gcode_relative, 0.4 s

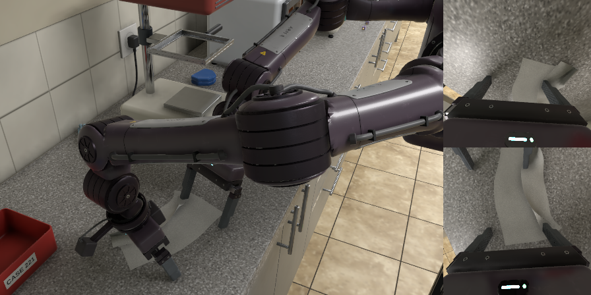R 465 247 17, 14 35 -93, 94 -34 1, 110. L 487 398 17, -13 -29 -95, 90 -43 1, 110. Camera 144 852 647, 35 -74 -57, -90 -43 2

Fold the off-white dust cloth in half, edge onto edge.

T1 G91 G1 X1.0 Y-0.5 Z19.4 A0.2 B-0.4 C0.1 S100.7
T2 G91 G1 X0.7 Y-4.2 Z37.0 A-0.5 B0.1 C12.8 S100.6
